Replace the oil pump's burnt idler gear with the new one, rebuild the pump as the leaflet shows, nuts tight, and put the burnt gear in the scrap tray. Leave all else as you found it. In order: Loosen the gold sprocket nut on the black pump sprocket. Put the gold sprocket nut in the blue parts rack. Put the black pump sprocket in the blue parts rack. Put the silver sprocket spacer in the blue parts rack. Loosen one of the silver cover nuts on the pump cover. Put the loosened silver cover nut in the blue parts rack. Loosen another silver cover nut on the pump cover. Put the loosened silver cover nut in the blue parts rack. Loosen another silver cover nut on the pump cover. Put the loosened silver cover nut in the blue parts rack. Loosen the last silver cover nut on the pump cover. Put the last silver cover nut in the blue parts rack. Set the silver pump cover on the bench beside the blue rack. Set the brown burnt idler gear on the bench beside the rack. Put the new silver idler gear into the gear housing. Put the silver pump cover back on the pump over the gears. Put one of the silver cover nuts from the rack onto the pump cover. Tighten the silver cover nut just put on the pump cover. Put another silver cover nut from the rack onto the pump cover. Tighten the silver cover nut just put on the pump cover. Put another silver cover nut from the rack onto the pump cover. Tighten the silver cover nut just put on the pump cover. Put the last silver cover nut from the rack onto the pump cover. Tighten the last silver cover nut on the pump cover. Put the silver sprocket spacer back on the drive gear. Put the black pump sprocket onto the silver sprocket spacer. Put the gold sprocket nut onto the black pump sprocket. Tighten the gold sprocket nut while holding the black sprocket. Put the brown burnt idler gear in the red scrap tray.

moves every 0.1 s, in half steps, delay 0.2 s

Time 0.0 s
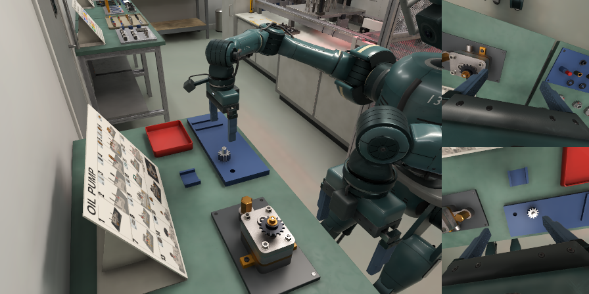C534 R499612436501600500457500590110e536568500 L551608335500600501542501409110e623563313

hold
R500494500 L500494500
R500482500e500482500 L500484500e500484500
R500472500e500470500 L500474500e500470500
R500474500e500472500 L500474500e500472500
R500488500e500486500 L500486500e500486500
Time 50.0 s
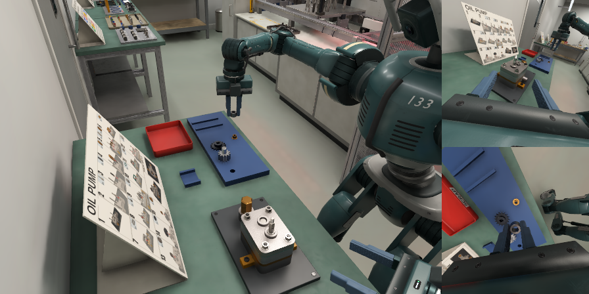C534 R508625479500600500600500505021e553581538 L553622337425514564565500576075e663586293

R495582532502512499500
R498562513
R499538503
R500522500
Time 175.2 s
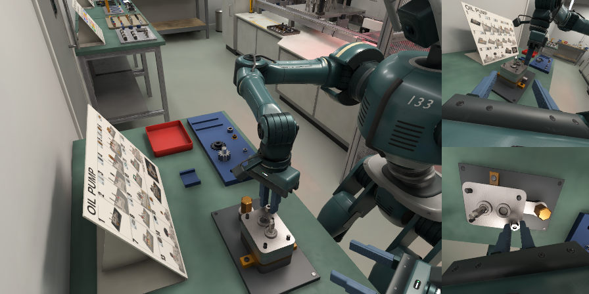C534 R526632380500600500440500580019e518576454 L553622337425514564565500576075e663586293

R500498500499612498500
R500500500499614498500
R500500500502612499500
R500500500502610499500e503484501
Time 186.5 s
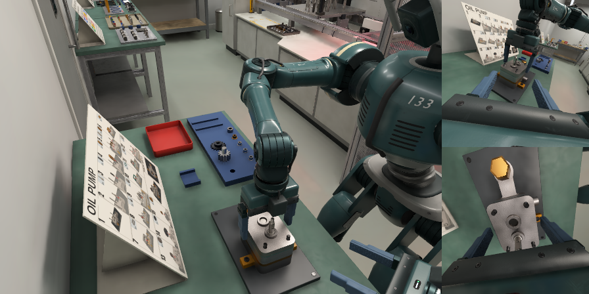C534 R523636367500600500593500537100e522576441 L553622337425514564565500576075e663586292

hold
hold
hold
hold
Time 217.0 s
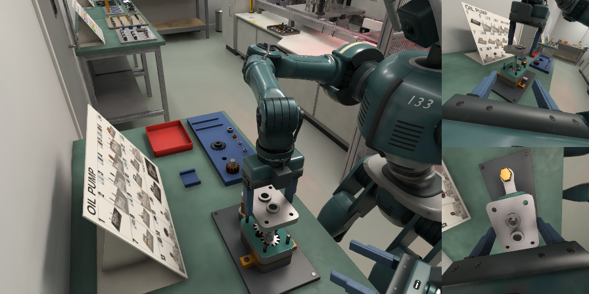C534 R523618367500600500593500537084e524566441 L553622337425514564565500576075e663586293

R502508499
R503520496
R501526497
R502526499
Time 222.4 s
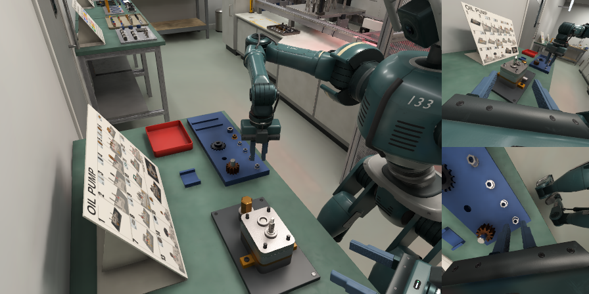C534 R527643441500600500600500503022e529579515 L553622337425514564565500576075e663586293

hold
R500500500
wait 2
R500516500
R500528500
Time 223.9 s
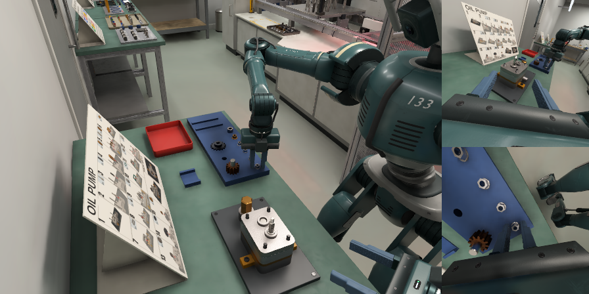C534 R527650441500600500600500503022e528583514 L553622337425514564565500576075e663586293

hold
hold
hold
R500474500
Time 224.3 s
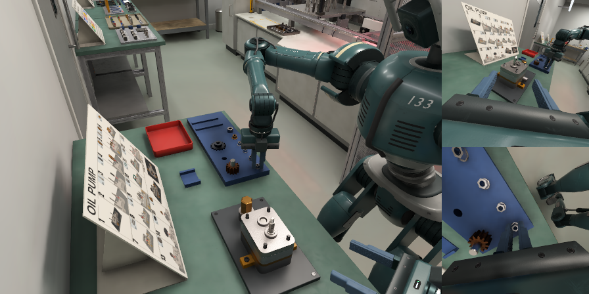C534 R527650441500600500600500503012e528583514 L553622337425514564565500576075e663586293

R502446495500496500500
R503418480500482500500
R504400461502464499500e482452464
R506400435502438499500e471446434
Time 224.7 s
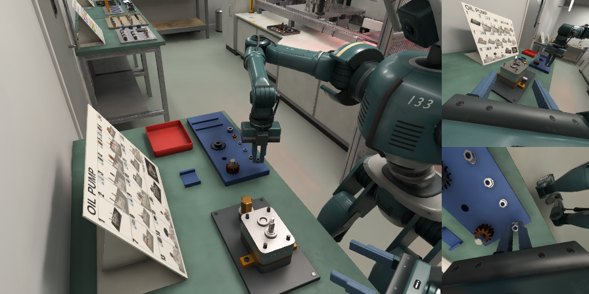C534 R527642440500600500600500506012e529580515 L553622337425514564565500576075e663586293

R508414411500416500500e465452412
R511434396500402500500
R511452391500396500500
R512468389500392500500
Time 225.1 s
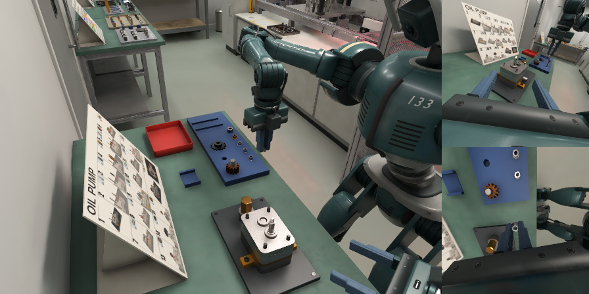C534 R528622424500600500583500556012e523570501 L553622337425514564565500576075e663586293

R512480389500392500500
R512486389498392501500
R512492389498392501500
R508498390498392501500e512504393
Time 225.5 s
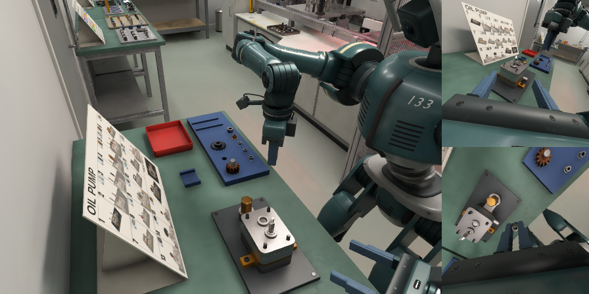C534 R530615399500600501515499599012e518567475 L553622337425514564565500576075e663586293

R508504390498392501500
R510510390498392501500
R509518397498398501500
R506532424499424503500
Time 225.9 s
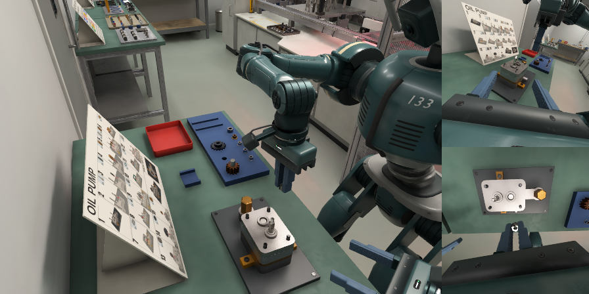C534 R533614375501600501437500577012e520568450 L553622337425514564565500576075e663586292

R502544453497452504500
R497548479496478502500
R497542495498494501500
R498530501
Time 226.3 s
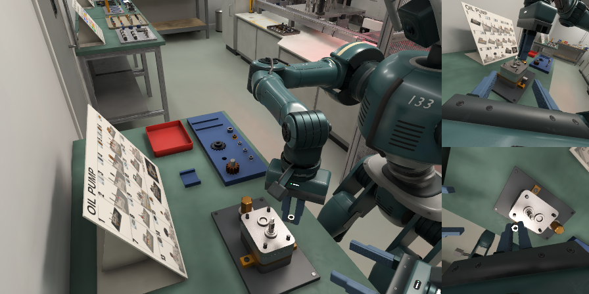C534 R534622360500600500407500537012e526573434 L553622337425514564565500576075e663586292

R500518500
R500510500
R500506500
hold
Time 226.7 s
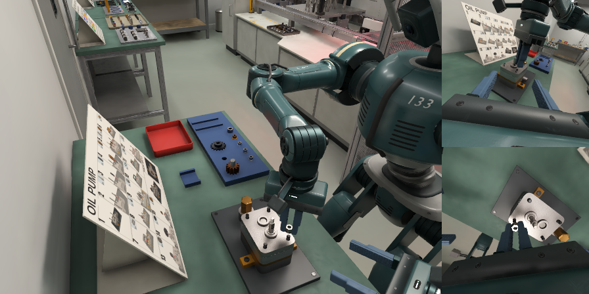C534 R534628359500600500407500536012e526577434 L553622337425514564565500576075e663586292

hold
hold
R499506498
R501512497
R501516497
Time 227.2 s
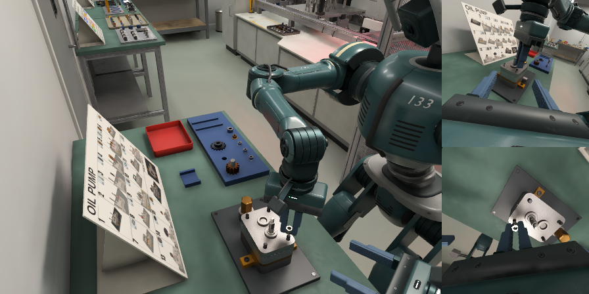C534 R534628359500600500407500536012e526577434 L553622337425514564565500576075e663586292

R502514499
R500512500
R500510500
R500504500502500499500
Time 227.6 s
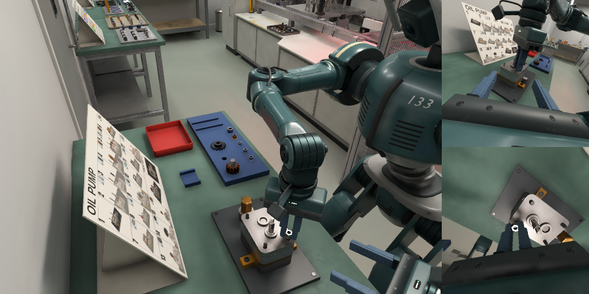C534 R534631359500600500407500536012e526579433 L553622337425514564565500576075e663586292

hold
hold
R498500501500550500500
R498502501499600498500
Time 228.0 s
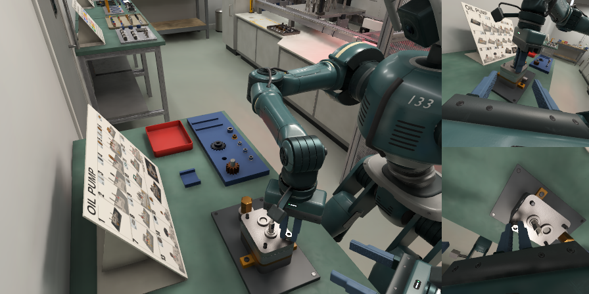C534 R534632359500600500407500536012e526579433 L553622337425514564565500576075e663586292

R498502501501614497500
R498502501502614499500
R498500501502616499500
R498500501500618500500
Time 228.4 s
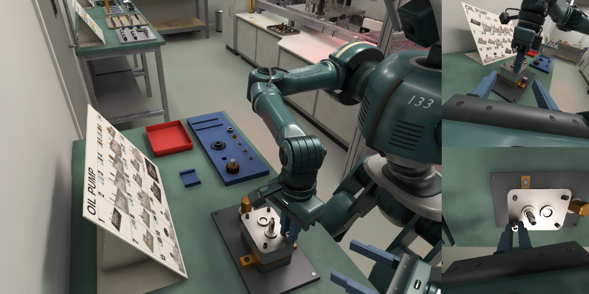C534 R534632359500600500452500588012e526579433 L553622337425514564565500576075e663586293

R498500501500616500500
R498500501500616500500
R498500501500616500500e501488502
R498500501499616498500
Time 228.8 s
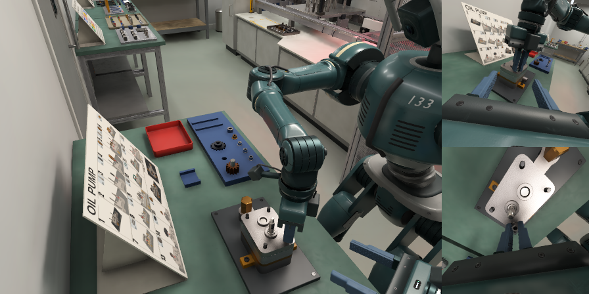C534 R534632359500600500539500592012e526578433 L553622337425514564565500576075e663586292

R498500501499616498500
R498500501502616499500
R498500501502614499500
R498500501500616500500
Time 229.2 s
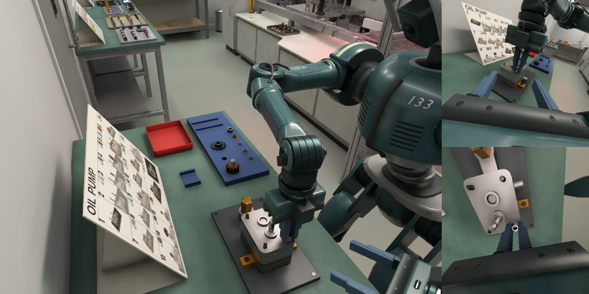C534 R534632359500600500596500527012e526576433 L553622337425514564565500576075e663586293

R500500500500616500500
R500500500502618499500
R500500500501616497500e504484498
R500500500499614498500
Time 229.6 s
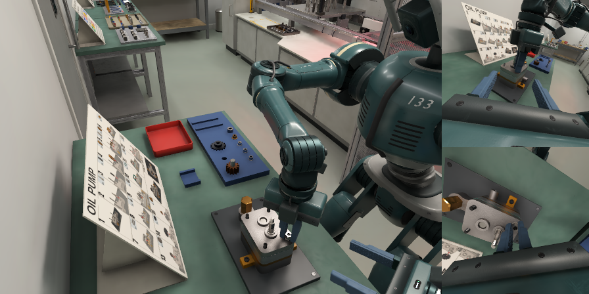C534 R534632359500600500582500442012e526574433 L553622337425514564565500576075e663586293

R500500500500616500500
R500500500500616500500
R500500500499616498500
R500500500501614497500
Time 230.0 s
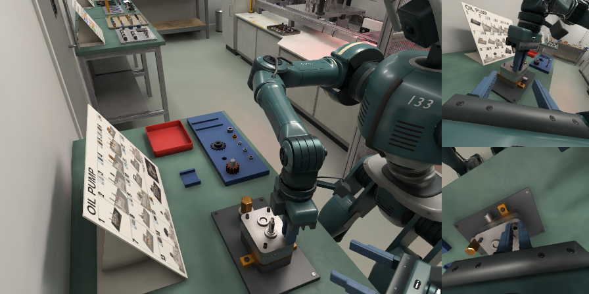C534 R534632359500600500507500400012e527571433 L553622337425514564565500576075e663586293

R500500500501602497500
R500500500500584500510
R500500500500548500507
R502500499500516500500
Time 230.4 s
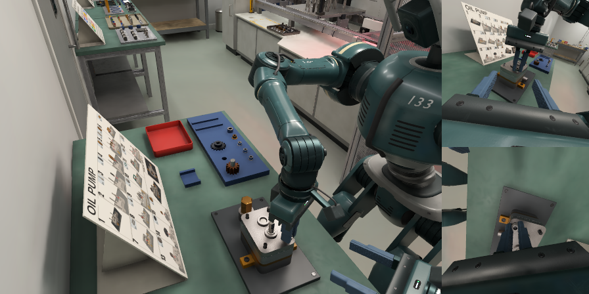C534 R534632359500600500432500427013e528569433 L553622337425514564565500576075e663586293

hold
R500500500500492500500
R500500500500450500500
R500500500500408500500
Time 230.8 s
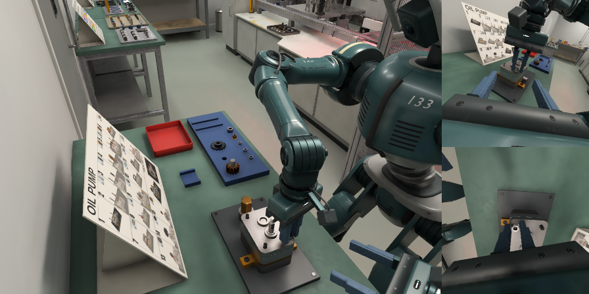C534 R534632359500600500422500437019e528568432 L553622337425514564565500576075e663586293

R498500501500392500500
R498500501501388502500
R500500500501388502500
R500502500500388500500
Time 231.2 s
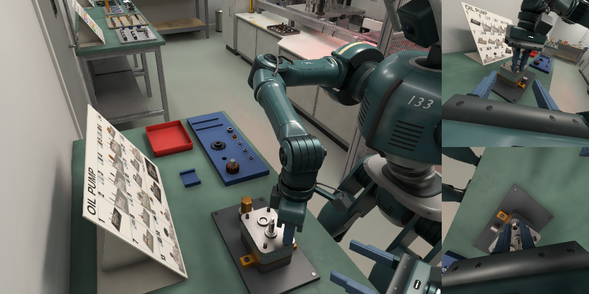C534 R533632359500600500479500402019e527570433 L553622337425514564565500576075e663586293

R500502500498388501500
R500500500498388501500
R500500500500388500500
R500500500501388502500
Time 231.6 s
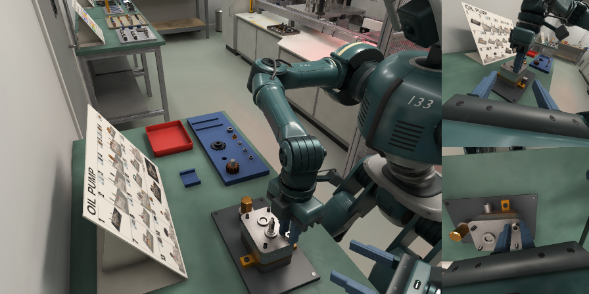C534 R533633359500600500561500421019e527573433 L553622337425514564565500576075e663586293

R500500500499388503500
R500500500498388501500
R500500500500388500500
R500500500500388500500
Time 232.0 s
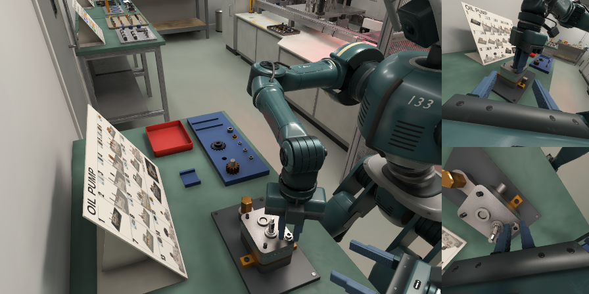C534 R534633359500600500600500495019e526575433 L553622337425514564565500576075e663586293

R500500500500388500500
R500500500501386502500
R500500500499386503500
R500500500498388501500
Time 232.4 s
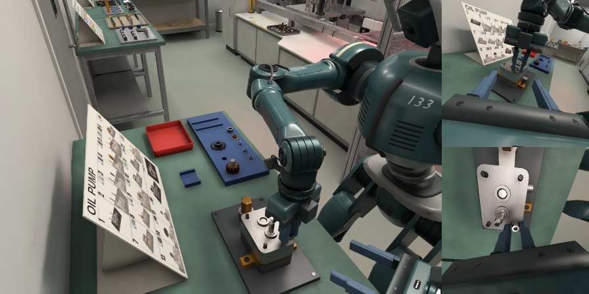C534 R533633359500600500569500572019e526577433 L553622337425514564565500576075e663586293

R500500500500390500500
R500500500500388500500
R500500500500386500500
R500500500501388502500
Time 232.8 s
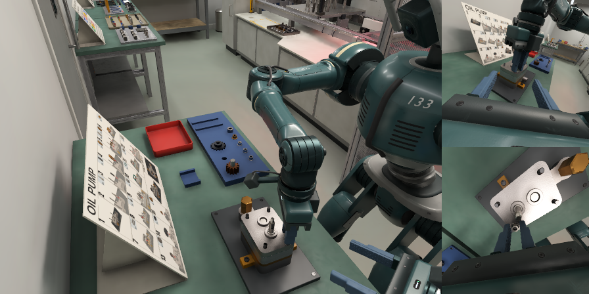C534 R534632359500600500490500599019e526578433 L553622337425514564565500576075e663586293

R500500500499388503500
R500500500500396500500
R500500500500432500500
R500500500500468500487
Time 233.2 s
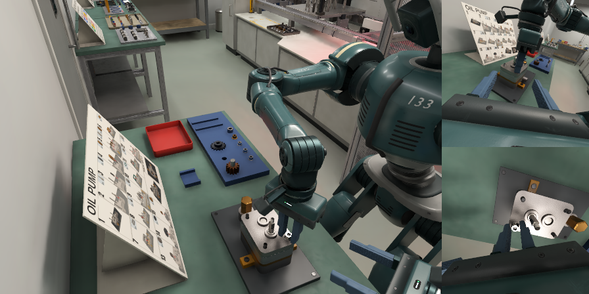C534 R534632359500600500418500557019e526579433 L553622337425514564565500576075e663586293

R500500500500488500500
hold
hold
hold
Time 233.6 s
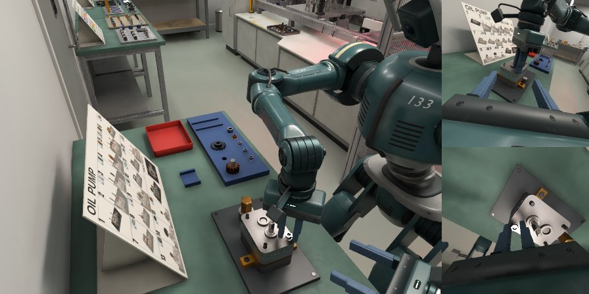C534 R534632359500600500407500536019e526579433 L553622337425514564565500576075e663586293

hold
hold
hold
R498500501500508500500
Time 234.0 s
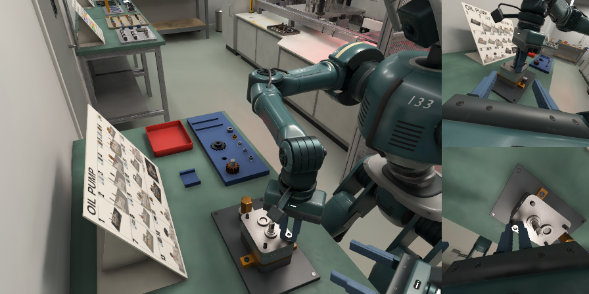C534 R534632359500600500407500536012e526579433 L553622337425514564565500576075e663586293

R498500501500550500500
R498500501500594500500
R498500501500614500500
R498500501502616499500
